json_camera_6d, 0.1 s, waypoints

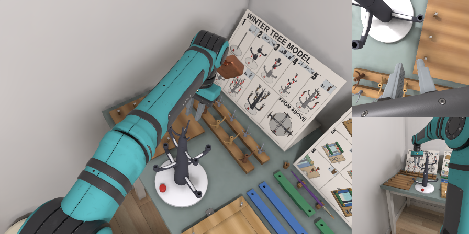R 54 -10 942, -14 73 67, -82 -47 34, 23. Base. Camera 925, 0 -58 -81
{"arm": {"position": [0.054, -0.010, 0.942], "rotation": [-0.559, 0.504, -0.658, -0.818, -0.468, 0.336], "gripper": 0.023}, "base": [0.000, 0.000, 0.000]}

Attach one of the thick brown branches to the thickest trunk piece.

{"arm": {"position": [0.054, -0.009, 0.941], "rotation": [-0.569, 0.498, -0.654, -0.810, -0.477, 0.341], "gripper": 0.023}, "base": [0.012, -0.001, 0.000]}
